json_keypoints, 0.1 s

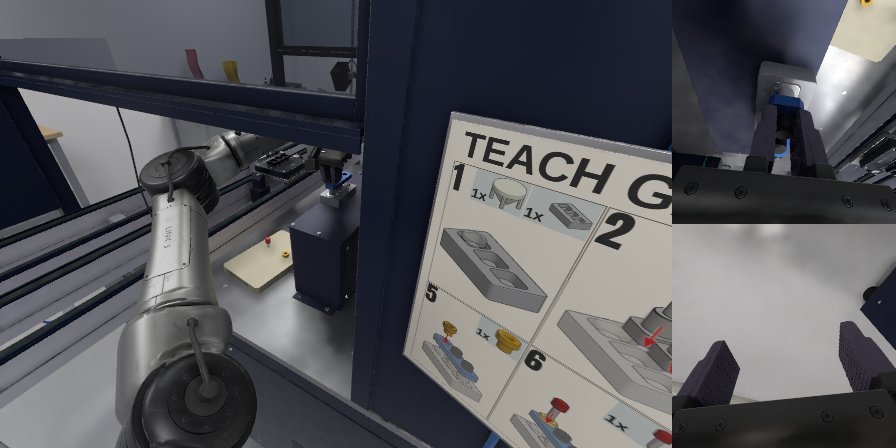R 221 -130 629, 0 0 -100, 0 100 0, 94. L 220 789 1066, 11 16 -98, -82 58 0, 17. Base. Head 85 33. Camera 168 89 1377, 7 84 -54, 100 -9 0
{"right": {"points": [221.3, -129.8, 748.7, 221.3, -186.7, 628.6, 221.3, -72.7, 628.7]}, "left": {"points": [206.9, 770.3, 1184.2, 205.2, 799.7, 1066.5, 235.1, 778.5, 1066.5]}, "base": [0.0, 0.0, 0.000], "head": [1.483, 0.575]}

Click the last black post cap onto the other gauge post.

{"right": {"points": [221.3, -129.6, 748.7, 221.3, -186.6, 628.7, 221.4, -72.6, 628.7]}, "left": {"points": [207.0, 770.3, 1182.3, 212.0, 794.9, 1064.5, 228.3, 783.4, 1064.5]}}
